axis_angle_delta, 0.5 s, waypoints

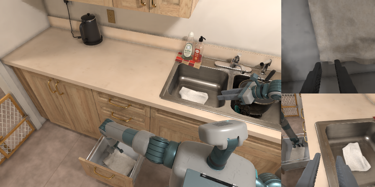R 446 16 1087, 26 72 -64, 94 -34 0, 36. L 338 709 236, 22 23 -95, -97 16 -19, 30. Camera -374 130 1834, 65 28 -71, 38 -93 -2

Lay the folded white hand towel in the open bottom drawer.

right position: 0.0 0.0 0.0
left position: 3.1 0.2 -6.3; rotation: 0.18 0.98 0.06 5.3
